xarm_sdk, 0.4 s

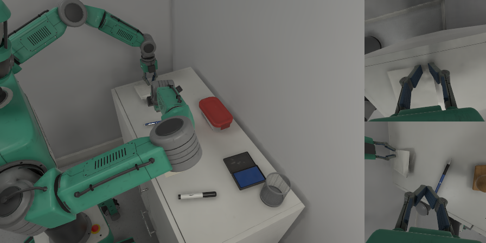R 531 26 928, 14 54 -83, -21 -80 -56, 0. L 640 284 832, 0 0 -100, 99 -15 0, 16. Base. Camera 161 -704 1709, 38 56 -73, 83 -56 1
right.set_servo_cartesian([530.8, 26.0, 928.2, -146.1, 0.1, -14.4])
right.set_gripper_position(0)
left.set_servo_cartesian([639.6, 284.3, 832.1, -179.9, 0.2, 81.4])
left.set_gripper_position(120)
base.move(0.0, 0.0, 0.0)

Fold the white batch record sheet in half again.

right.set_servo_cartesian([531.0, 26.1, 928.1, -146.0, 0.1, -14.4])
right.set_gripper_position(2)
left.set_servo_cartesian([639.7, 284.4, 835.2, -180.0, 0.1, 81.5])
left.set_gripper_position(119)
base.move(0.0, 0.1, 0.0)
